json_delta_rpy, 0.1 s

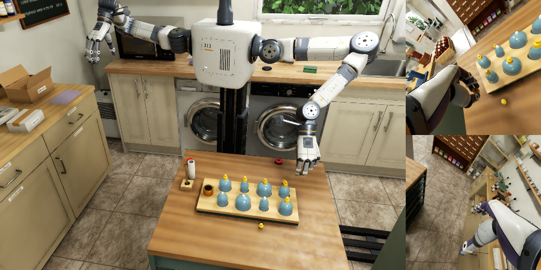R 379 -419 433, 0 0 -100, 100 0 0, 96, tips 15 -12 123, 21 106 124, 4 106 125, -13 107 122, -28 104 102. L 403 444 109, 0 0 -100, -95 -31 0, 8, tips 15 -34 124, 24 -57 125, 6 -56 125, -10 -40 60, -21 -39 54. Base. Camera 1286 469 818, -75 -36 -55, -42 91 -2

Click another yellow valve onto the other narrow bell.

{"left": {"position": {"x": 19.2, "y": -10.3, "z": 2.8}, "rotation": {"roll": -0.1, "pitch": 0.0, "yaw": -0.6}, "grip": 0.00, "ring": {"ring_x": 0.1, "ring_y": -0.8, "ring_z": -1.6}, "little": {"little_x": -0.4, "little_y": -0.8, "little_z": -1.2}}}
